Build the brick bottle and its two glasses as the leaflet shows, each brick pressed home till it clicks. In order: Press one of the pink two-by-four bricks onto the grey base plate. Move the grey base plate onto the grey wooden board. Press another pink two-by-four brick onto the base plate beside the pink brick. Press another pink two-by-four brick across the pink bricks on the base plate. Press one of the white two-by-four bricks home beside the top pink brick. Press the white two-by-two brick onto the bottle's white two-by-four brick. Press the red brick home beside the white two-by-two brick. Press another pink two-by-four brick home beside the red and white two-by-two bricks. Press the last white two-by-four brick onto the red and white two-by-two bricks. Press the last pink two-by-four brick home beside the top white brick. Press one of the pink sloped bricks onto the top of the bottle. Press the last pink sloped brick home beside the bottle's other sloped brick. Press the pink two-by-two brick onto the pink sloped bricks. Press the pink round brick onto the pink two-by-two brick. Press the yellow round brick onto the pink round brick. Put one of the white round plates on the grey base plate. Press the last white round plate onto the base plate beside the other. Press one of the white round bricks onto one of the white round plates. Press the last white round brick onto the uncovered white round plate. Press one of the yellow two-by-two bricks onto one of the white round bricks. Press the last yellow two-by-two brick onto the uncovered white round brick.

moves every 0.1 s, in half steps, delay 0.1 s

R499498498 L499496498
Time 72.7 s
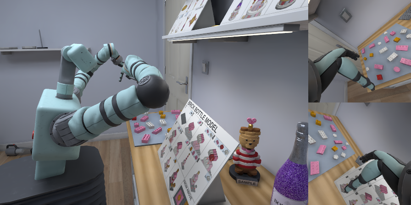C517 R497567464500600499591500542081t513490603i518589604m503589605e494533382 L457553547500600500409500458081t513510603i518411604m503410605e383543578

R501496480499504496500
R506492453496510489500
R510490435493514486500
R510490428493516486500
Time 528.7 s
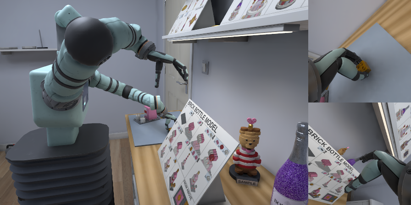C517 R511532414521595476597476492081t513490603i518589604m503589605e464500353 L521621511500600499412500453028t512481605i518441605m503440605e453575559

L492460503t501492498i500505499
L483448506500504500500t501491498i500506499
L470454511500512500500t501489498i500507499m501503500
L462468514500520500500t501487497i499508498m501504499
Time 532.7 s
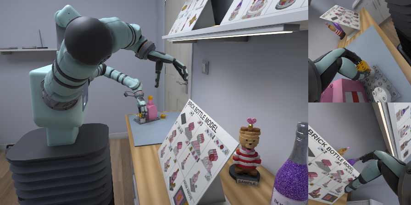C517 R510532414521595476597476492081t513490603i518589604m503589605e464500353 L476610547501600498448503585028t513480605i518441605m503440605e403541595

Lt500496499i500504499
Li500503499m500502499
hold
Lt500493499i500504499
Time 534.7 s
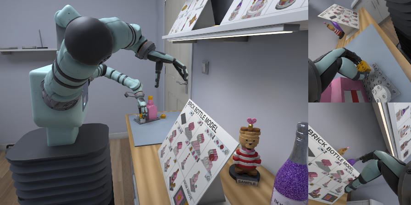C517 R510532414521595476597476492081t513490603i518589604m503589605e464500353 L477612548500600499448501586028t513481605i518441605m504440605e404542595

Lt500490498i500506499m500503499
Lt501488498i500507499
L498496501502498499500
Lt501490498
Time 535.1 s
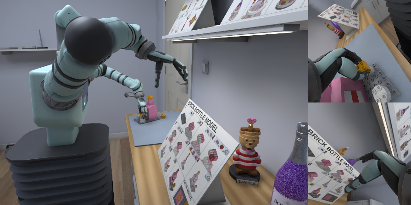C517 R510532414521595476597476493081t513490603i518589604m503589605e464500353 L477612548500600499448501585027t513480605i518441605m504440605e404542595

L497498499t501492498i499505499
L499500498t500494499i499504499m500502500
Lt500495499
L500500500
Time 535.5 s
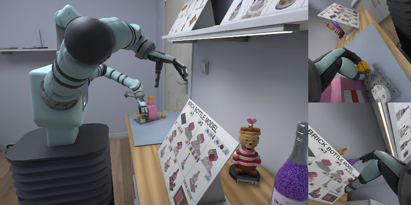C517 R510532414521595476597476493081t513490603i518589604m503589605e464500353 L477612548500600499448501585028t513481605i517441605m504440605e404542595

Li500503499
L497498499
Li500504499m500502499
Lt500493498i500505499
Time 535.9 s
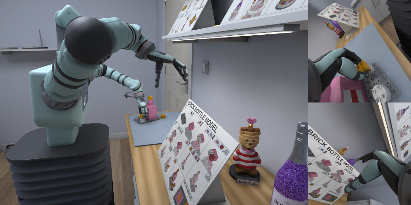C517 R510532414521595476597476493081t513490603i518589604m503589605e464500353 L477612548501600499448501585028t513481605i517441605m504440605e404542595

Lt501491498i500506499m500503499
Lt501489498i500507499
Lt501487497i500509498m500504498
Lt501486497m500505499
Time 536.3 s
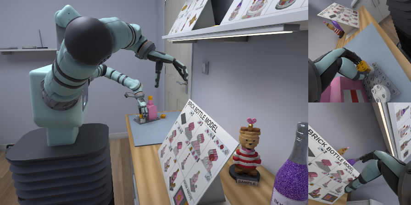C517 R510532414521595476597476492081t513490603i518589604m503589605e464500353 L477612548500600499448501585027t513480604i518441605m504440605e404542595

Lt501487497m500504499
Lt501488497i500508498
hold
Lt501489498i500507499
L497498497
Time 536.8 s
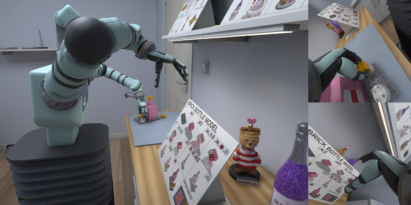C517 R510532414521595476597476493081t513490603i518589604m503589605e464500353 L477612548501600499448501585027t513481604i518441605m503441605e404542595

hold
L499500498t500490498i499506498m500503499
Lt500492498
Lt500493499i500504499m500502499
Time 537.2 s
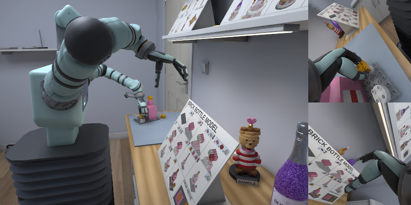C517 R510532414521595476597476493081t513490603i518589604m503589605e464500353 L477613548500600499448501585027t513481604i518441605m503441605e404543595

hold
Lt501489498i500506499m500503499
Lt501488497i499507498
hold
Lt501489498i500507499
Lt501488497m500504499
Lt501486497i500509498
Lt501487497
Lt500493499i500504499m500502500
L497496499t500501500i500499500m501500500
L497490499i500499500m500499500
L497484499t500502500i500498500m500498500
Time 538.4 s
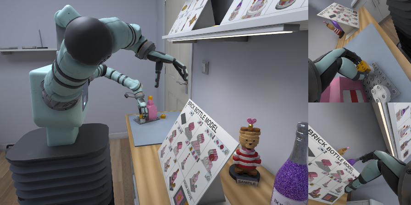C517 R510532414521595476597476492081t513490603i518589604m503589605e464500353 L477612548500600499448501585029t513482605i518440605m504440605e404542595

L497480499t500502500i500498500m500498500
L497480499501500502500t500503500i500497500m500497500
L497482497t500505500i500495500m500495500
L497484497
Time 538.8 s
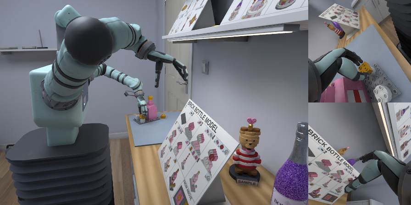C517 R510532414521595476597476492081t513490603i518589604m503589605e464500353 L477609548500600500448500585035t513484605i518437605m504437605e404540595

L499488498
hold
hold
hold
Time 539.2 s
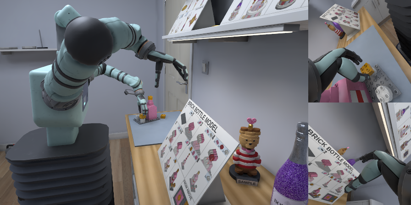C517 R510532414521595476597476492081t513490603i518589604m503589605e464500353 L477608548500600500448500585041t513488605i518434605m504434605e403540595

L497496499t500494500i500505500m500505500
hold
L497496499503500501500t500494500i500505500m500505500
Lt500495500i500505500m500505500
L499498498500500500500t500496500i500505500m500505500
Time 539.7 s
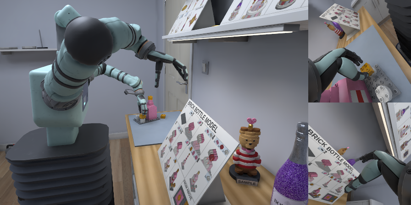C517 R510532414521595476597476492081t513490603i518589604m503589605e464500353 L477607548499600501448499585029t513481605i518440605m504440605e404539595

Lt500496500i500505500m500505500
Lt500496500i500505500m500505500
Lt500495500i500505500m500505500
Li500505500m500505500
